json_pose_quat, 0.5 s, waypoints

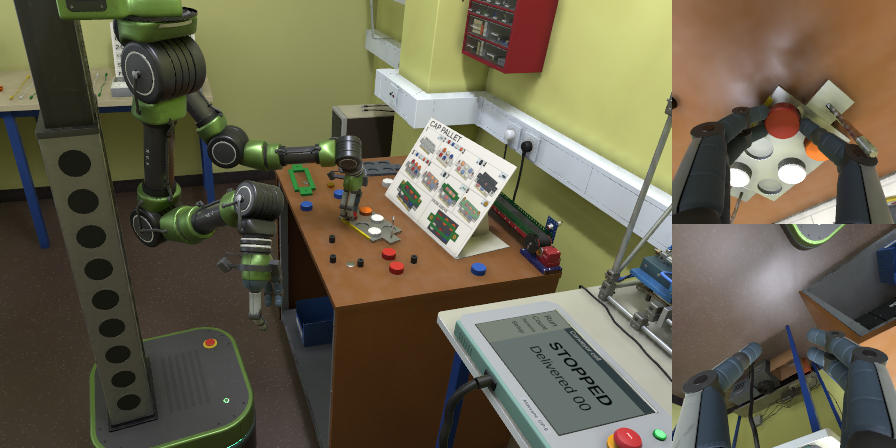R 207 -467 116, 16 0 -99, 55 83 9, 50, tips 0 -34 146, 12 33 146, -12 33 146. L 608 10 27, -3 -2 -100, 71 71 -4, 31, tips 0 24 144, 12 -24 146, -12 -24 146. Base. Camera -9 -1297 826, 34 79 -50, 93 -38 4
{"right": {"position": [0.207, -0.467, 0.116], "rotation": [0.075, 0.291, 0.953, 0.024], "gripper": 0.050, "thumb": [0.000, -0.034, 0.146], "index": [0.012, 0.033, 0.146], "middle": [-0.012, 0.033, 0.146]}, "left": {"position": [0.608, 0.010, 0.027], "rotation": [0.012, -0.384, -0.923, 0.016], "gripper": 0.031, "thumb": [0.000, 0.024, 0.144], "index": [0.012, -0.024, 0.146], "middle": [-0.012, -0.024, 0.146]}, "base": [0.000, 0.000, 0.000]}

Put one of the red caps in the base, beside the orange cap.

{"left": {"position": [0.609, 0.010, 0.033], "gripper": 0.038, "thumb": [0.000, 0.028, 0.145], "index": [0.012, -0.028, 0.146], "middle": [-0.012, -0.028, 0.146]}}
